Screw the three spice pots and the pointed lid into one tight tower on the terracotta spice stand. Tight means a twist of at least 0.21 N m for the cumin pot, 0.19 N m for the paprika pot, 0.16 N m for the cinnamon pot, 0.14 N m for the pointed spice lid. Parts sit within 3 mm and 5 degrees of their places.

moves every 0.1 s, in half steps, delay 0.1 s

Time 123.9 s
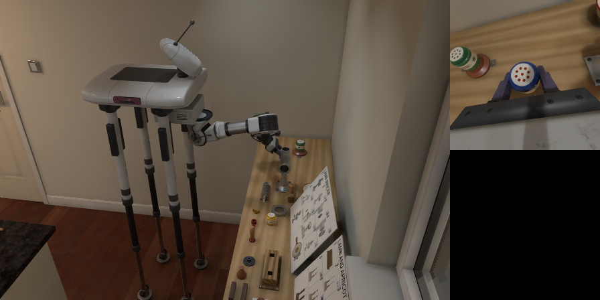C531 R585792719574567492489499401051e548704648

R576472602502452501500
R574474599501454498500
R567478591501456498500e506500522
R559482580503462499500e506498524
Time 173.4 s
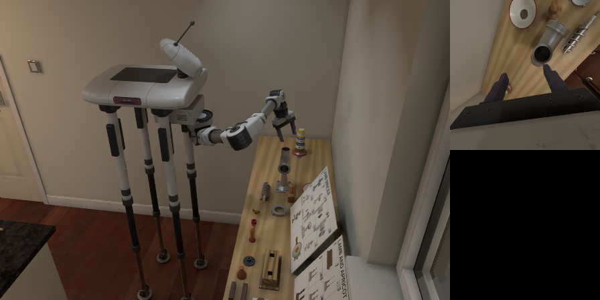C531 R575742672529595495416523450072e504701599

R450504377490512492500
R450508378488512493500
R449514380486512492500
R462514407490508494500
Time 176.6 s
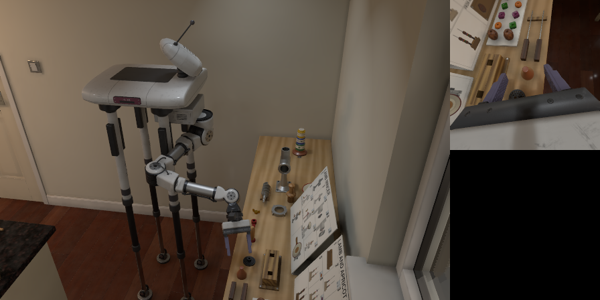C531 R510789522510567427401500486075e420738597

R501504498500500500495
hold
hold
R500500500500500500505
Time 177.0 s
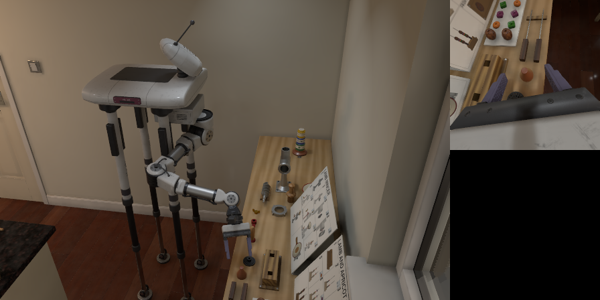C531 R510791521510567427401499486078e420739597

hold
hold
hold
R503518493e508506497
R507540483e513518494
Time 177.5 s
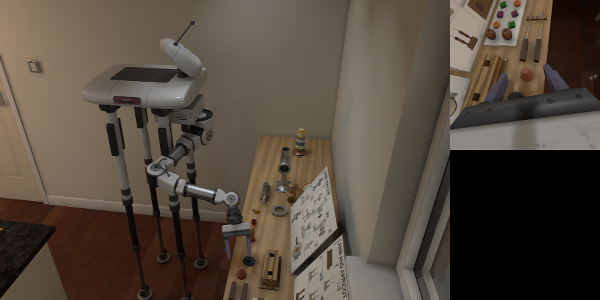C531 R510792520510567427401499486073e421740597

R508556480e517528494
R506558479e517532496
R506550481e517526496
R502542486
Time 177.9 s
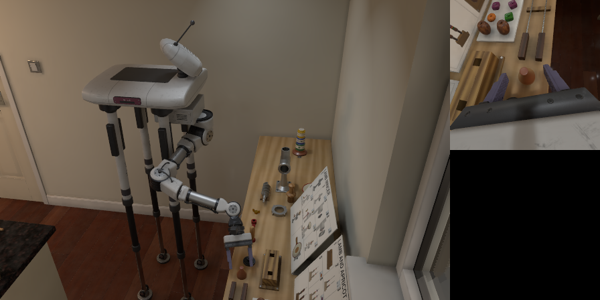C531 R512804516510567427401499486073e425746596

R502530490
R502520494
R501510496
hold
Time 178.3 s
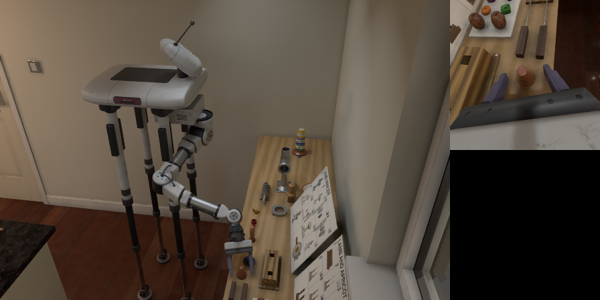C531 R512808514510567427401499486073e426748596

hold
R498498499498500499460
R498498499500500500460
R500500500500500500460
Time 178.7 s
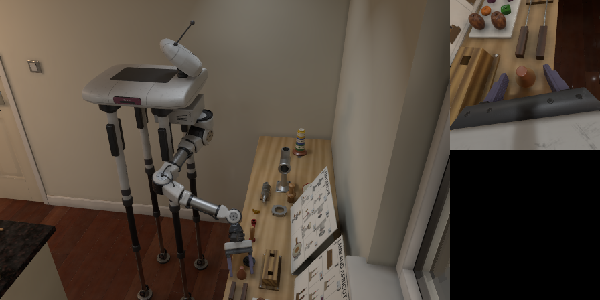C531 R512808514510567426401499486073e426749596

hold
R500502500500500500460
R500500500500500500460
R500500500500500500490
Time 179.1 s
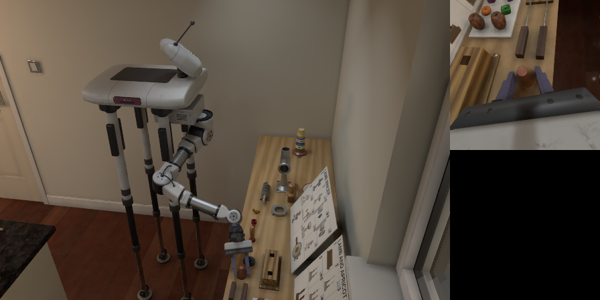C531 R512808514510567426401500486040e426749596

R500500500500500500490
R500500500500500500490
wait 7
R504476510501498498500
R511450526501496498500
R523434555500488500500
R538432582500480500500e479456504
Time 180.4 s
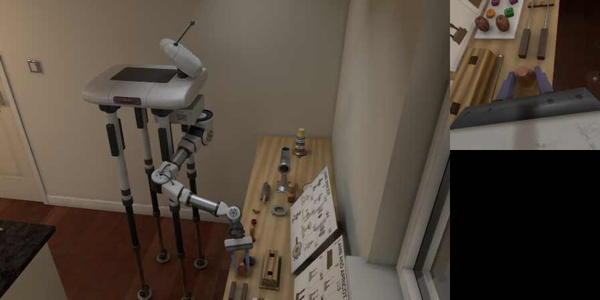C531 R514801518513567427401500483040e423745596

R545436598500476500500e481458505
R548442606500476500500e488466504
R550446611500474500500e490468503
R550446611500474500500e498468499
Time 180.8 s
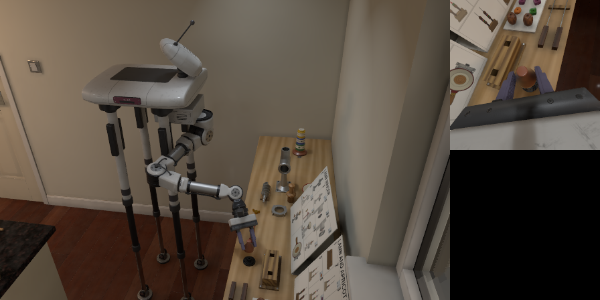C531 R522790536523567429405500469040e420738597

R550446611502474501500e501470496
R550446611502474501500
R550446613500472500500
R550446613500472500500
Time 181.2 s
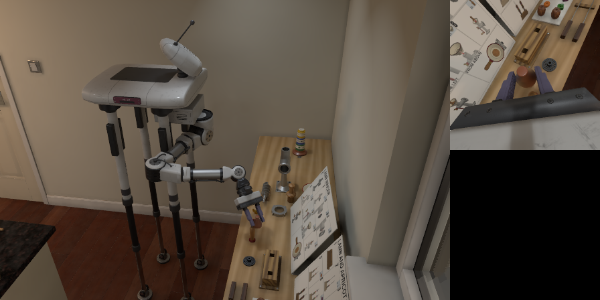C531 R534776563538567436414500449040e421731596

R550446611500474500500e535460484
R552446612500474500500e542456480
R550446613500474500500e547460480
R550446613500474500500e560464479
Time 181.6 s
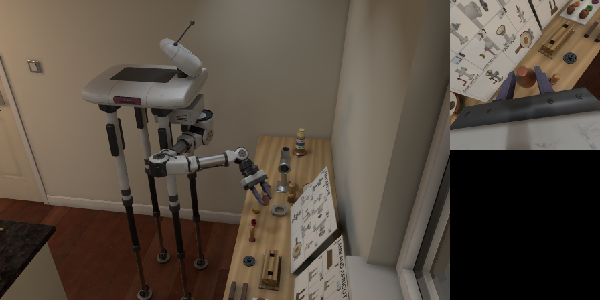C531 R543766584548567443424500435040e427724593

R548446612500474500500e568464480
R550446611502474501500e575464480
R552446612502474501500e584458484
R551448613500474500500e591458487
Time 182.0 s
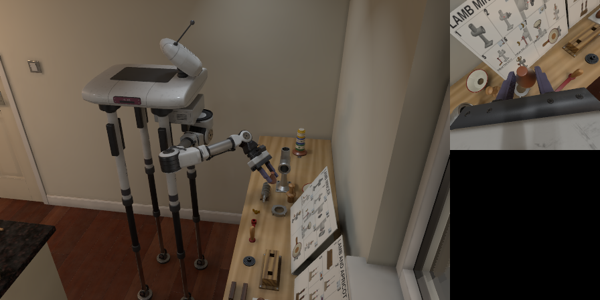C531 R553754608558567454437500422040e441716589

R550456617500472500500e595460493
R547464620501472498500e599462501
R547472620501472498500
R550480623500472500500
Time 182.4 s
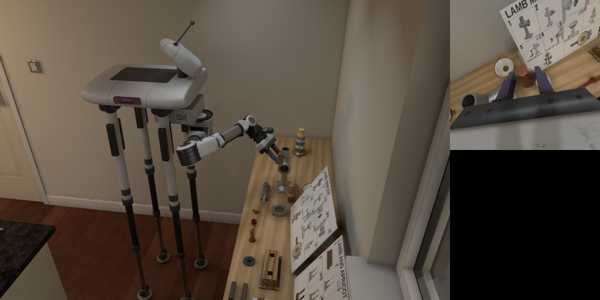C531 R565744636567567468456500410040e468705588

R551488624500472500500
R551494624501470498500
R550498623503470499500
R549500625502470501500
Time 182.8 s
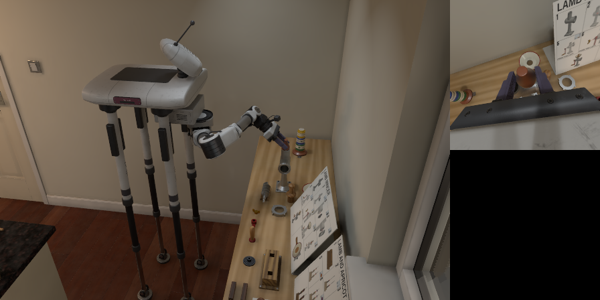C531 R576742663572567482476500403040e493701594

R549500625500472500500e606482553
R549500625500472500500e602492558
R550504623501472498500e608532559
R550510623501470498500e601544560
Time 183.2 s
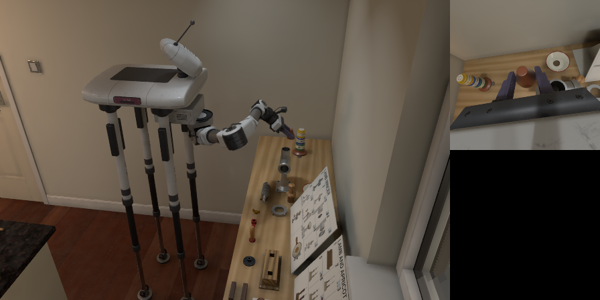C531 R587742690574567498497500400040e517701607

R548518621500470500500
R546522622500472500500
R547530620501472498500
R547538618501472498500
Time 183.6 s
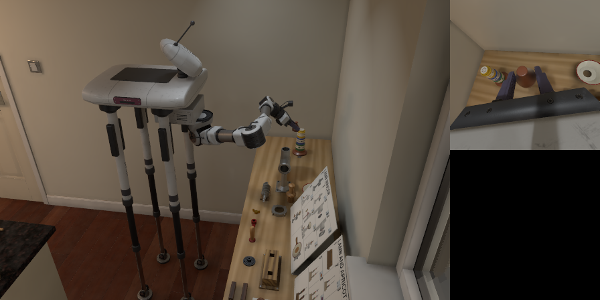C531 R596745713573567511516500401040e531705618

R546544616503474499500
R543546612502474501500
R541546603500476500500
R537544590501478498500e535530564
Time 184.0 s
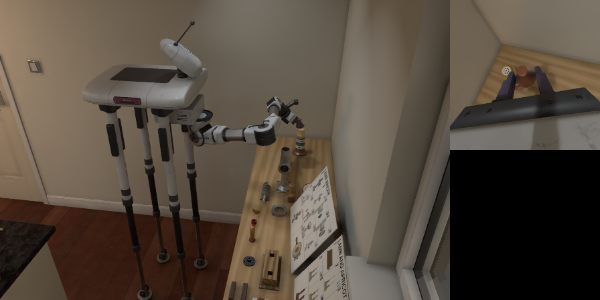C531 R606755741569567527537500407040e547714638

R529542572501482498500
R522538552501486498500
R512534529500492500500
R506526511
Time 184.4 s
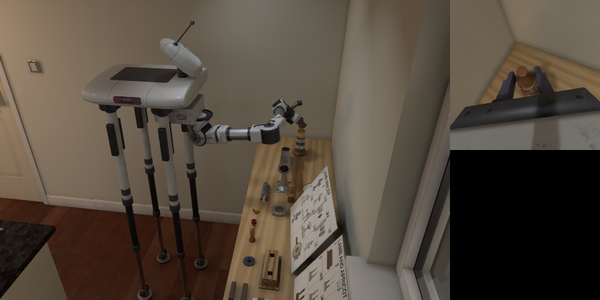C531 R612763755566567535547500412040e550718646

R502516501
R501506498
hold
hold
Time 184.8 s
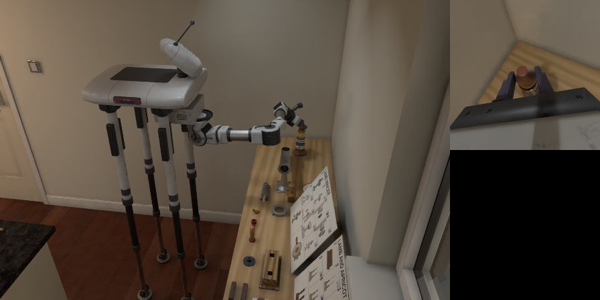C531 R612766757565567536548500412040e551721647

R500500500
R497504501
R497506503
R497508501
R500508500
R500506500
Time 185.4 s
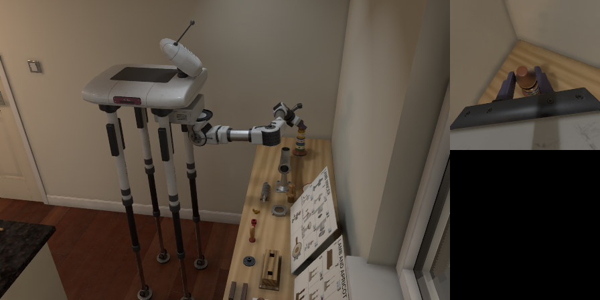C531 R612768757565567536548500412040e551722648

R502506501
R502508501
R500500500
R502500501
